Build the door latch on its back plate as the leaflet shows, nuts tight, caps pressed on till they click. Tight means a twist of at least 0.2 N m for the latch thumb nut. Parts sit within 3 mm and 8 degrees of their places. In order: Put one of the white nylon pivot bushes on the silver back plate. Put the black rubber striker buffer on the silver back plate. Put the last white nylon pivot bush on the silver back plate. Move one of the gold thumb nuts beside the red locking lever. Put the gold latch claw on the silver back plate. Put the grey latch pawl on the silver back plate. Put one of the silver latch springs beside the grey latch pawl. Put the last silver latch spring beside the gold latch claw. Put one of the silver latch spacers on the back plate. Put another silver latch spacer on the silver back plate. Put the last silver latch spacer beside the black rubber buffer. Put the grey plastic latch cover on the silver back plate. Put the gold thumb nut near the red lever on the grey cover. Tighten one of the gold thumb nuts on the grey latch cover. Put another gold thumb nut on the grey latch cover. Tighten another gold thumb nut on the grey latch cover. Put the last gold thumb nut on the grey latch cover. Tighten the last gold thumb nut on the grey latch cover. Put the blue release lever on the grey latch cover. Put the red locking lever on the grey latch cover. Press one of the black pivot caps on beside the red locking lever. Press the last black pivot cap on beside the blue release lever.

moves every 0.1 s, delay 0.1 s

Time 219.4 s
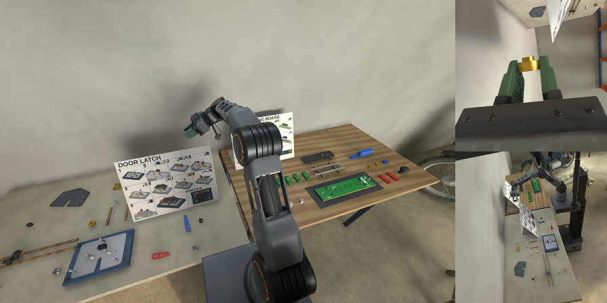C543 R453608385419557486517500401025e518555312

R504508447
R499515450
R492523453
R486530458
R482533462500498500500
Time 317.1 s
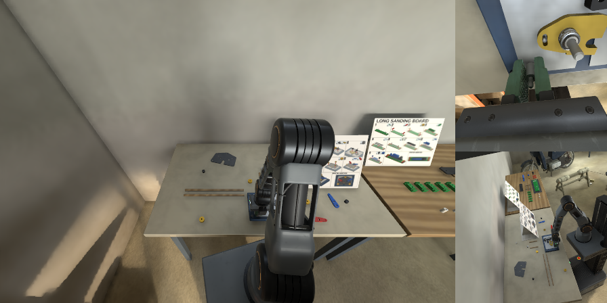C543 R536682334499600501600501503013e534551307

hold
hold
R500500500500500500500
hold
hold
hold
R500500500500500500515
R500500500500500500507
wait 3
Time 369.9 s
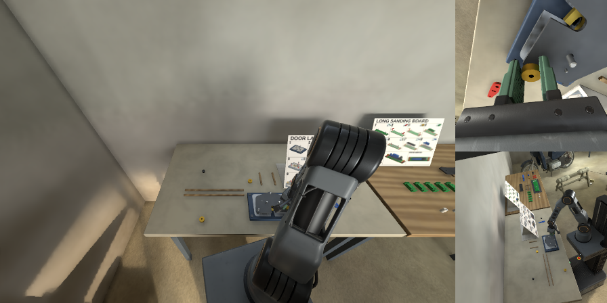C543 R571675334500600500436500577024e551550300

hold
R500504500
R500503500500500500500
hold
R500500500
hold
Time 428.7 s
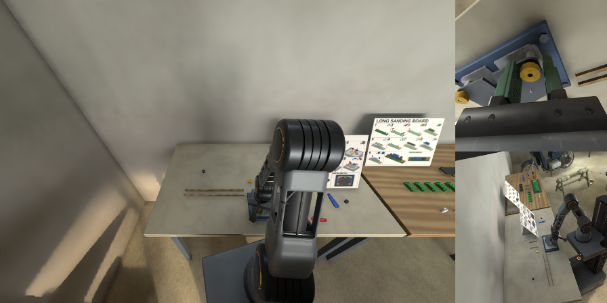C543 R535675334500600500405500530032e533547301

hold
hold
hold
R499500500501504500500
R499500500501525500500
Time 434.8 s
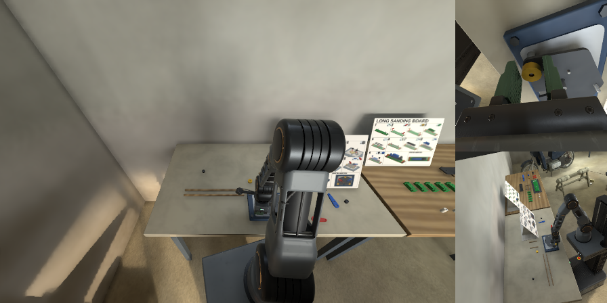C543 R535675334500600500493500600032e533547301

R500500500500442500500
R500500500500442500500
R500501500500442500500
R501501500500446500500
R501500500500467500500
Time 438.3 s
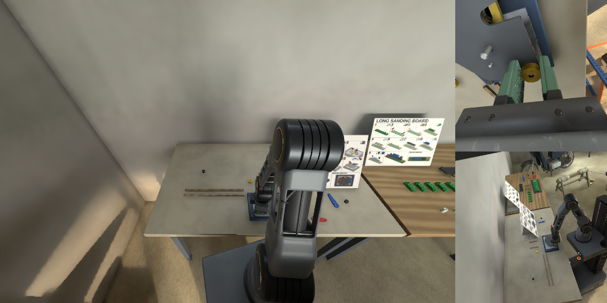C543 R535676334500600500461500408025e533548301

R499499500500558500500
R499499500500558500500
R499499500500554500515
R499499500500533500507
R499499500500511500500
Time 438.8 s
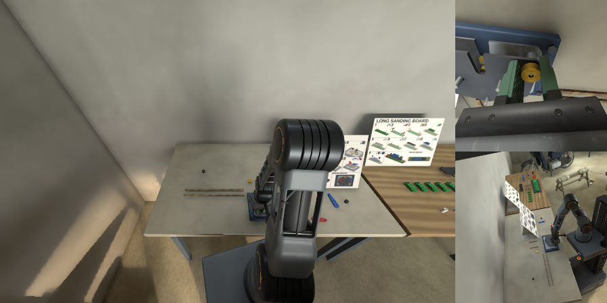C543 R535676334500600500403500478031e533548301

R499499500500502500500
hold
hold
hold
hold
R500500501500475500500
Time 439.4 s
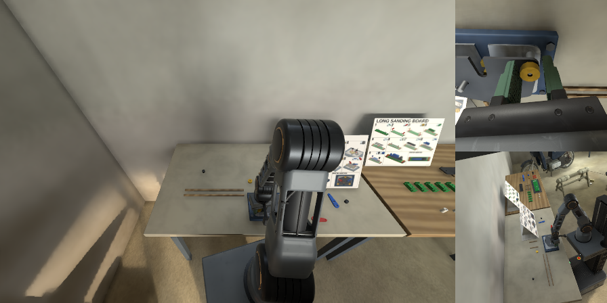C543 R535676334500600500402500479032e533548301

R500500501500451500500
R500500500500443500500
R501500500500442500500
R501500500500442500500
R500500500500442500500
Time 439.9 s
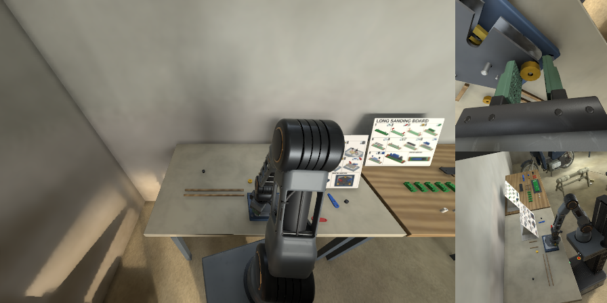C543 R535676334500600500457500410032e533548301

R500500500500442500500
R500500500500442500500
R500500500500442500500
R500500500499442500500
R500499500499442500500
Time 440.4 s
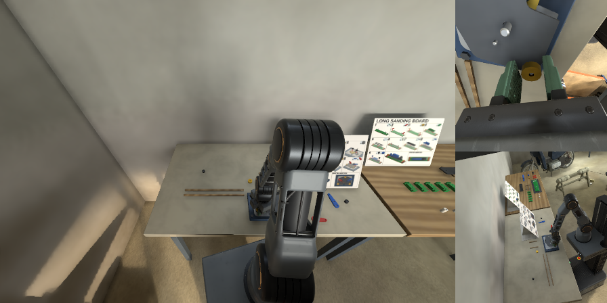C543 R535676334500600500562500421032e533548301

R500499500500442500500
R500500500500442500500
R500500500500442500500
R500500500500442500500
R500500499500442500500
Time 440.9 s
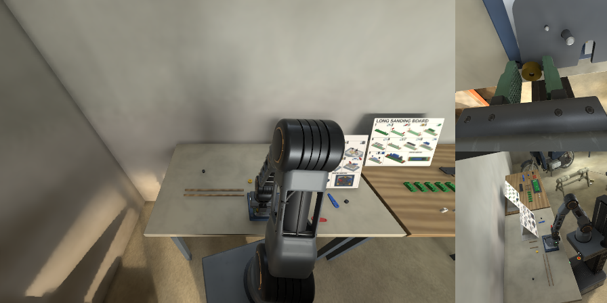C543 R535676334500600500598500520032e533548301

R500500499500442500500
R500500500500442500500
R499500500500442500500
R499500500500442500500
R500500500500443500500
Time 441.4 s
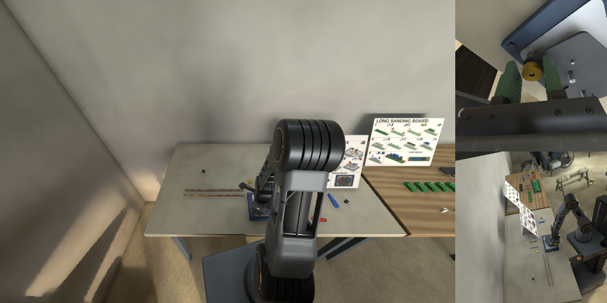C543 R535676334500600500526500597032e533547301

R501501500500442500500
R500501500500442500500
R500500500500442500500
R500500500500442500500
R500500500500446500500
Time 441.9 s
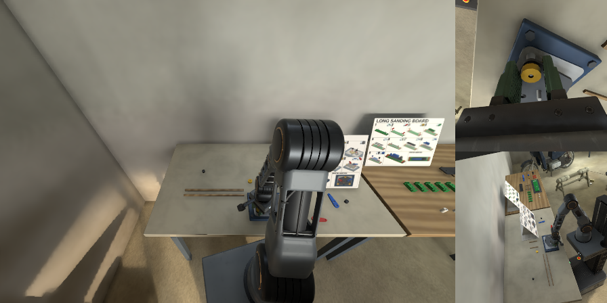C543 R535676334500600500425500566032e533548301

R500500500500467500500
R500500500500489500468
hold
hold
hold
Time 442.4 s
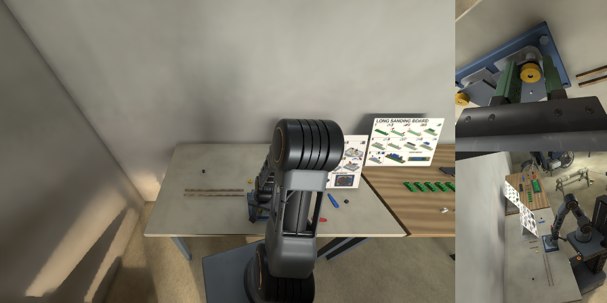C543 R535676334500600500405500531032e533548301

hold
hold
R499500501501504500500
R499500501501524500500
R499500501500546500500
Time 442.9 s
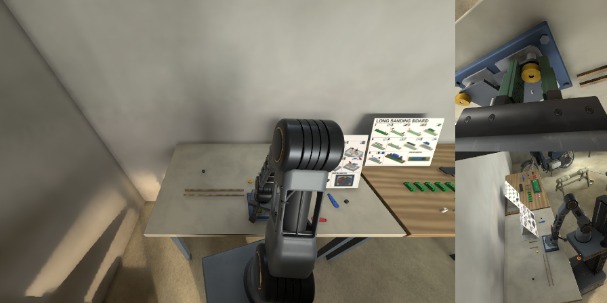C543 R535676334500600500407500538025e533548301

R500499501500557500500
R500499501500559500500
R500499501500558500500
R500499501500558500500
R500499501500558500500
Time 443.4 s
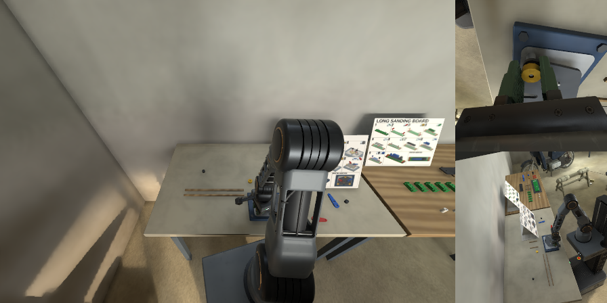C543 R535676334500600500488500599025e533548301

R500499500500558500500
R499499500500558500500
R499499500500558500500
R499499499500558500500
R499500499500558500500
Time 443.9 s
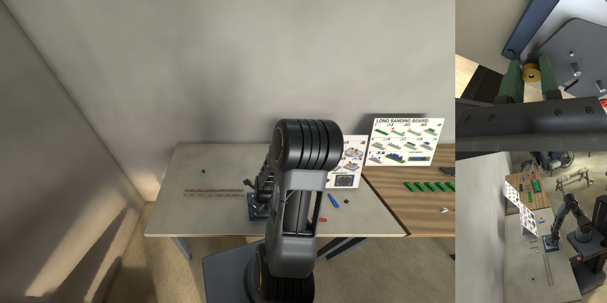C543 R535676334500600500584500554025e533548301

R499499499500558500500
R499499499500557500500
R498499499500558500500
R498499499500558500500
R498499499500558500500
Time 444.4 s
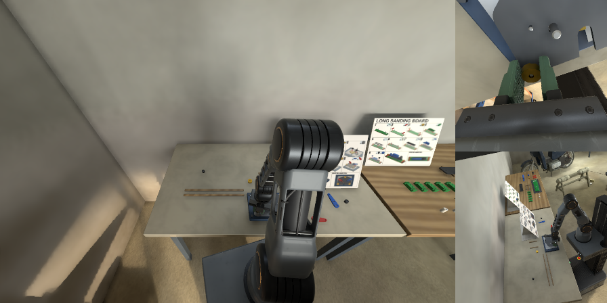C543 R535676334500600500586500450025e533548301

R498499499500558500500
R497499499500558500500
R497499499500558500500
R497499500500558500500
R497499500500558501500
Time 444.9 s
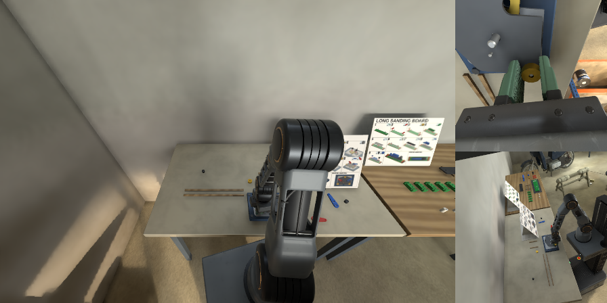C543 R535676334500600500493500400024e533548301

R498499500500558501500
R498499500500558500500
R498499500500558500500
R498499501500554500514
R498499501500534500507
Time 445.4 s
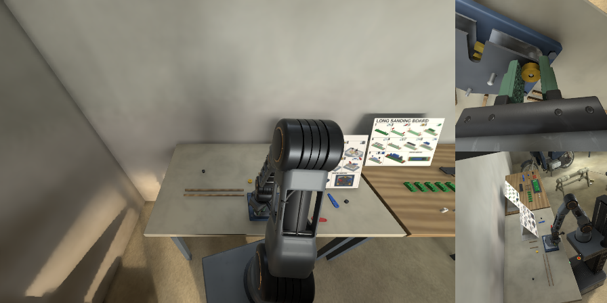C543 R535676334500600500408500460024e533548302

hold
hold
hold
hold
hold
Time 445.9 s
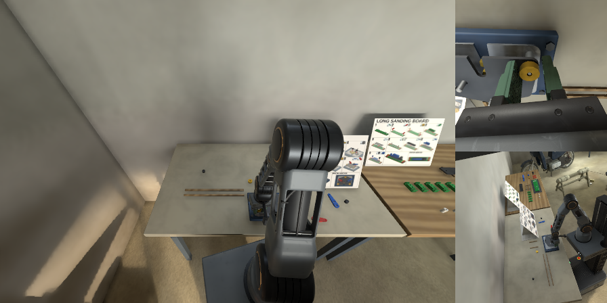C543 R535676334500600500402500479031e533548301

hold
R501500500500477500500
R501500500500454500500
R500501500500446500500
R499501500500445500500
R500500500500445500500
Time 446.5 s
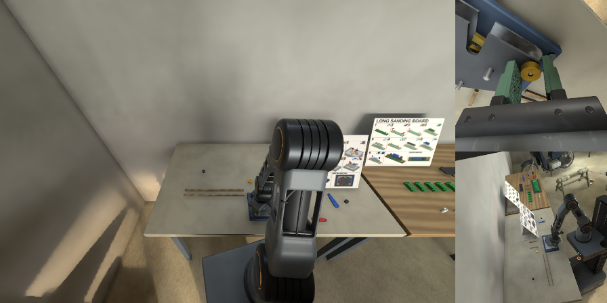C543 R535676334500600500444500417031e533548302

R500499500500445500500
R500500500500446500500
R500500500500446500500
R500500500499445500500
R501500500499445500500
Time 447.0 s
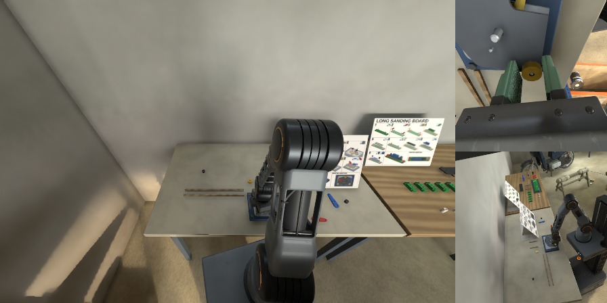C543 R535676334500600500543500410031e533548302

R500500500500445500500
R500500500500445500500
R500500499500445500500
R500499500500446500500
R500499500500446500500
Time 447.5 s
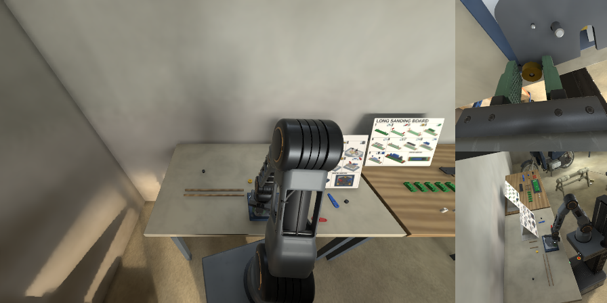C543 R535676334500600500600500493031e533548301

R500500500500445500500
R500500500500445500500
R501500500500445500500
R500500500500445500500
R500500500500449500500
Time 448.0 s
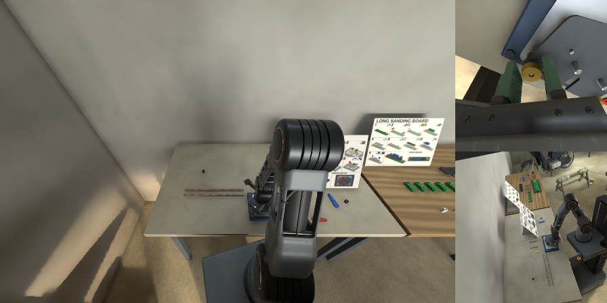C543 R535676334500600500556500583031e533548301

R500500500500469500500
R500500500500490500469
hold
hold
hold
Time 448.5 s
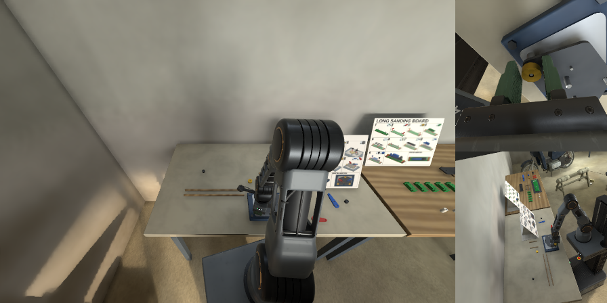C543 R535676334500600500531500595030e534548301

hold
hold
hold
hold
R500500500500521500500
R500500500500543500500
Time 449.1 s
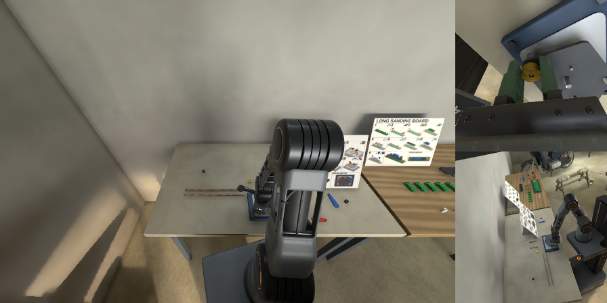C543 R535676334500600500543500590025e533548301

R500500499500550500500
R500500499500550500500
R500499499500551500500
R500499499500551500500
R500499499500551500500
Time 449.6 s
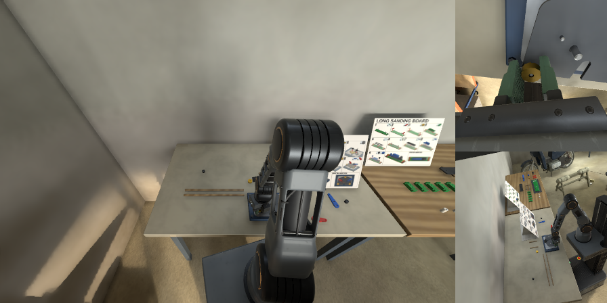C543 R535676334500600500599500516025e533548301

R500499499500551500500
R499499499500551500500
R499499499500551500500
R499500499500550500500
R499500499500549500500
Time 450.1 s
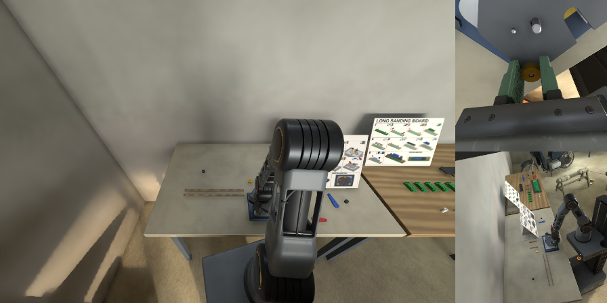C543 R535676334500600500569500427025e533548301

R499500499500544500500
R498500499500538500500
R498500499500535501500
R499500500500532501500
R500500500500525500500
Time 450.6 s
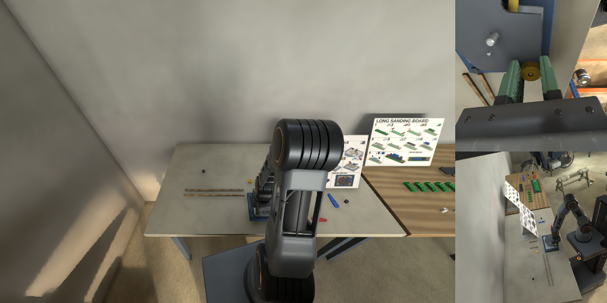C543 R535676334500600500503500400025e534548301

R500500500500516500500
R500500500500512500500
R500500500500512500500
R500500500500496500500
hold
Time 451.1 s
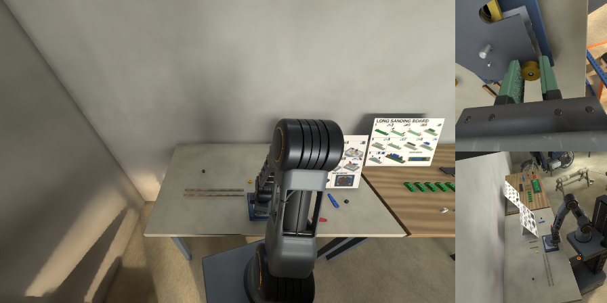C543 R535676334500600500487500401024e534548301

hold
hold
hold
R500500499500510500500
R500501498500522499500
R501501498500527499500
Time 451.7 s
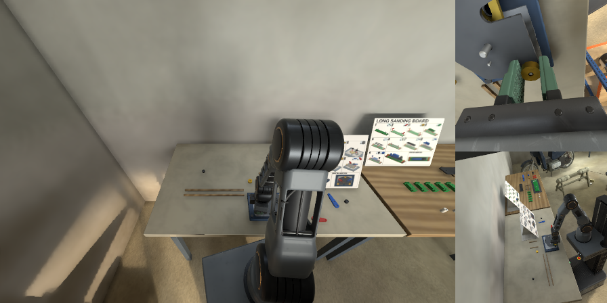C543 R535676334500600500475500403024e533548301

R501501498500528500500
R500501498500529500500
R500501497499527500500
R499500497499517500500
hold
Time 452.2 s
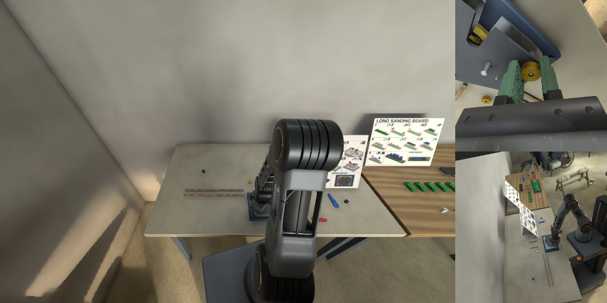C543 R535676334501600500437501423025e533548301

hold
R500500499500500500500
hold
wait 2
R500500500
hold
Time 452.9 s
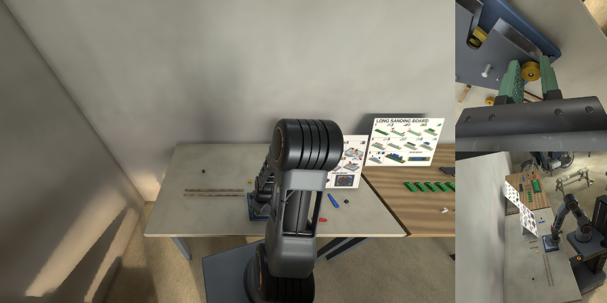C543 R535676334501600500436501423025e533548302

hold
hold
R500500500500500500514
R500500500500500500507
hold
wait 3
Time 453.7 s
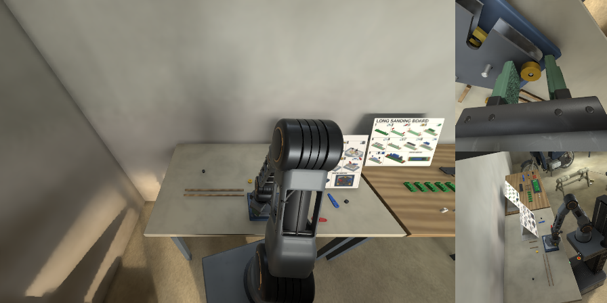C543 R535676334501600500436501423032e533548302

hold
R500494499500501500500
R500485498500501500508
R500481505500494500500
R499483516499483500500
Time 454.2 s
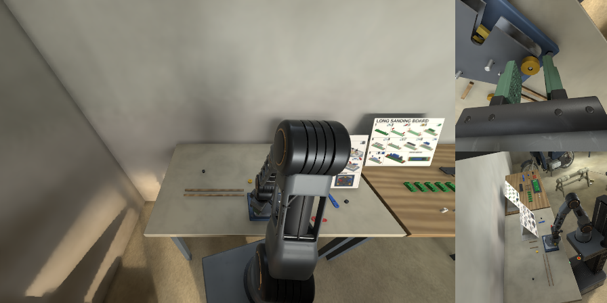C543 R535671335501600500438501421032e533545296

R498489524499473500500
R498496525500466500500
R499500526500463501500
R499501527500462500500
R498502528500462500500
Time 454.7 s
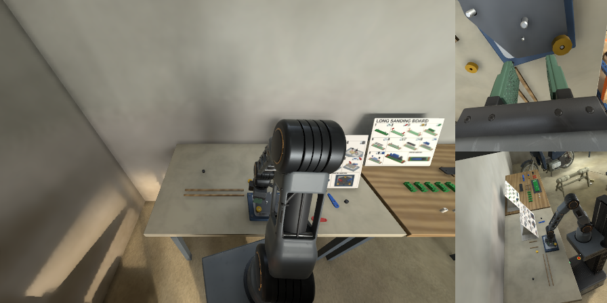C543 R534668348500600500497500400040e533548301

R496502528500462500500
R497501528500463500500
R497500528500463500500
R498501527500462500500
R499504526501462500500
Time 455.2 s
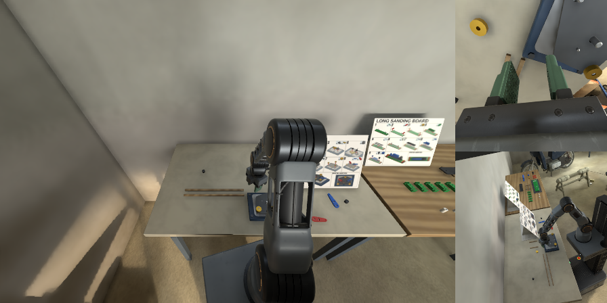C543 R533669364501600500564499423040e532553311

R499507524501462501500
R498510523500462500500
R498513523500463500500
R498516522500463500500
R499519521500471500500
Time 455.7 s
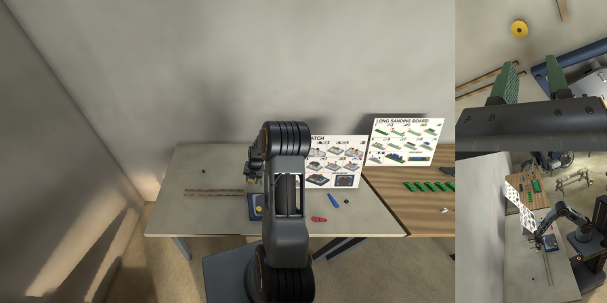C543 R532675377500600500599500485040e532562321

R500522520501483500500
R500520514501492500500
R500514507
R499507502
hold
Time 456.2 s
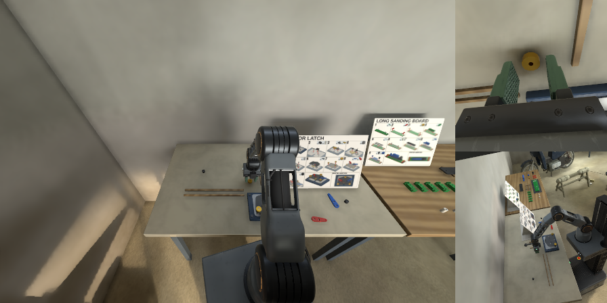C543 R532684383500600500600500501040e532569328

R500500500
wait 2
R500501500
R500503500500501500500
R501505501
R501505501
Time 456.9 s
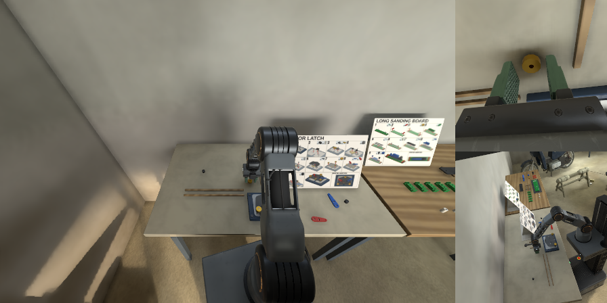C543 R532685383500600500600500500040e532570329

R500505500
R499505500
R499506500
R500505500
hold
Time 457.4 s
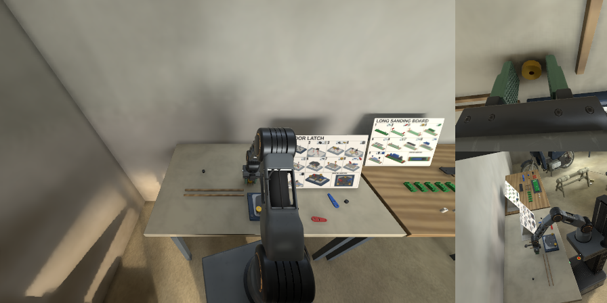C543 R532688383500600500600500500040e532572330

hold
R500500500499500500460
hold
hold
hold
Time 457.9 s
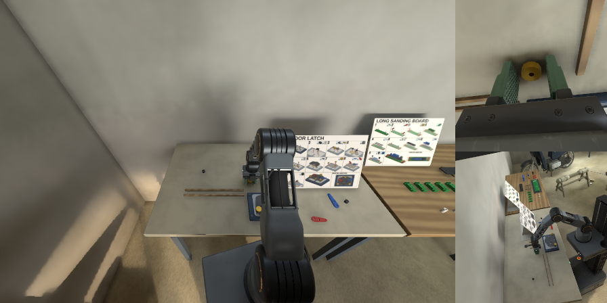C543 R532688383500600500600500500038e532572330

hold
hold
hold
hold
R500490500
R500479499500498500500
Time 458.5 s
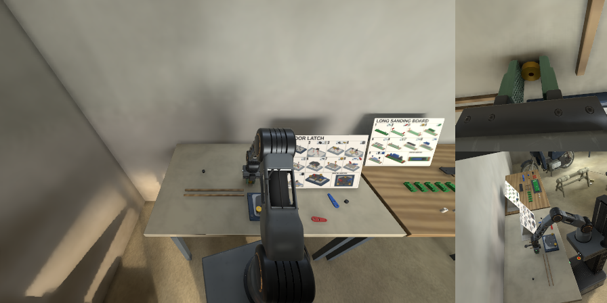C543 R532688383500600499600500500025e532571330

R499469499500488500500
R499465499500477500500
R503468495500469500500
R508475490500464500500
R513483484500462500500
